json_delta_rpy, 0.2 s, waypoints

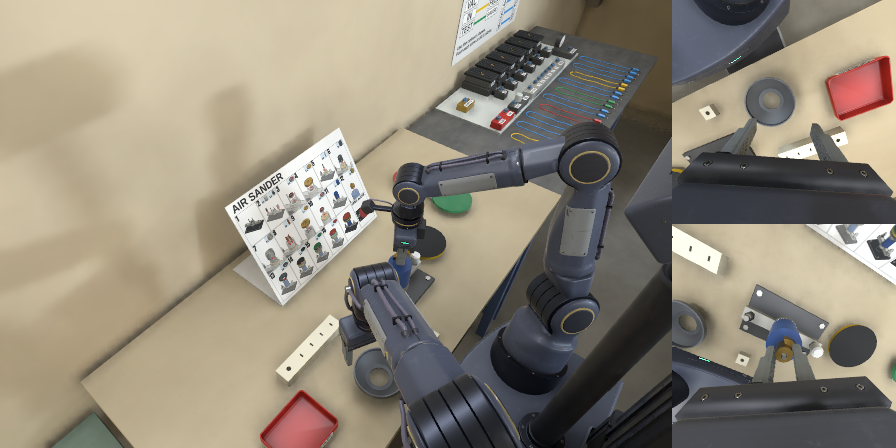R 405 -116 157, 0 -1 -100, 53 -85 0, 24. L 320 133 150, 0 0 -100, 48 88 0, 77. Base. Camera 89 508 969, 44 -54 -72, -77 -63 -1

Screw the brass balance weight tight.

{"right": {"position": {"x": -0.7, "y": 0.2, "z": 0.4}, "rotation": {"roll": 0.0, "pitch": 0.1, "yaw": 0.8}, "grip": 0.12}, "left": {"position": {"x": -0.1, "y": 0.0, "z": -0.1}}}
